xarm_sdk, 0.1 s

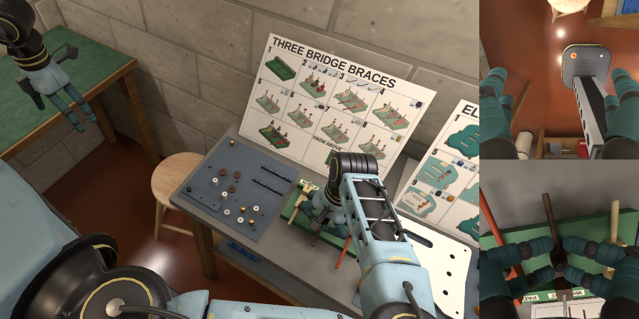R 460 -373 890, 0 0 -100, 17 98 0, 7, tips 19 -12 109, 19 11 109, -19 12 109, -19 -12 109. L 318 250 1047, 0 0 -100, 0 -100 0, 112, tips 19 66 131, 19 -66 131, -19 -66 131, -19 66 131. Base. Camera 93 -344 1553, 51 29 -81, 52 -86 2
right.set_servo_cartesian([460.5, -372.5, 889.9, -179.8, -0.2, 169.9])
right.set_gripper_position(57)
right.move_thumb(18.6, -12.3, 108.8)
right.move_index(18.6, 11.3, 109.0)
right.move_middle(-18.6, 12.0, 108.9)
right.move_ring(-18.6, -12.1, 108.8)
left.set_servo_cartesian([318.2, 249.5, 1047.2, 180.0, 0.1, 0.0])
left.set_gripper_position(850)
left.move_thumb(18.6, 66.1, 131.0)
left.move_index(18.6, -66.1, 131.0)
left.move_middle(-18.6, -66.1, 131.0)
left.move_ring(-18.6, 66.1, 131.0)
base.move(0.0, 0.0, 0.0)

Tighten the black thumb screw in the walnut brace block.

right.set_servo_cartesian([462.2, -384.3, 889.9, -179.8, -0.3, 208.5])
right.set_gripper_position(51)
right.move_thumb(18.6, -10.2, 108.8)
right.move_index(18.6, 9.5, 109.1)
right.move_middle(-18.6, 10.0, 109.0)
right.move_ring(-18.6, -10.0, 108.8)
left.set_servo_cartesian([318.3, 249.7, 1047.1, 180.0, 0.1, 0.0])
base.move(0.1, -0.1, 0.0)
